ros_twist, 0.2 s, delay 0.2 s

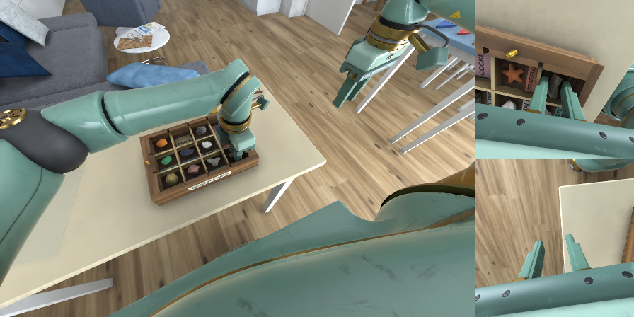R 376 -399 967, -1 0 -100, -14 99 0, 35. L 414 -120 841, 1 1 -100, -100 -6 -1, 22. Base. Camera 184 -27 1230, 46 -20 -86, -40 -92 0

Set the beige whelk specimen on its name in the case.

right_twist: {linear: {x: 0.270, y: 0.088, z: -0.054}, angular: {x: -0.02, y: -0.03, z: -0.29}}
right_gripper: {position: 0.035}
left_twist: {linear: {x: 0.012, y: 0.044, z: 0.116}, angular: {x: 0.00, y: 0.00, z: 0.00}}
left_gripper: {position: 0.022}
cmd_vel: {linear: {x: 0.000, y: 0.000}, angular: {z: 0.00}}
